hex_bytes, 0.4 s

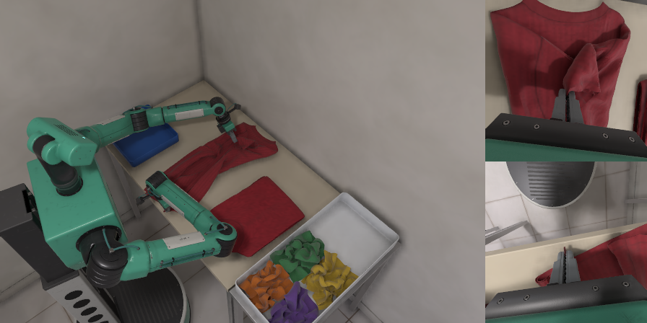R -336 1512 915, 3 100 2, -64 0 77, 2. L -44 1497 1305, 36 92 -18, 39 -32 -86, 4. Base. Camera 1543, 0 79 61, 100 0 0

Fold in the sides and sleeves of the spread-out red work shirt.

8117637B67F58367F8FBE6E597E7B28DA7F4852F8F800800800
